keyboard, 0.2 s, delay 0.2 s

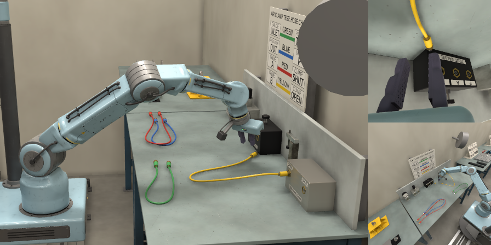R 217 581 1684, 25 91 33, -80 1 60, 27. Base. Camera 1519, 1 30 96, 100 -2 0

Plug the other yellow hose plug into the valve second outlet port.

> d11 f18 w16 e1
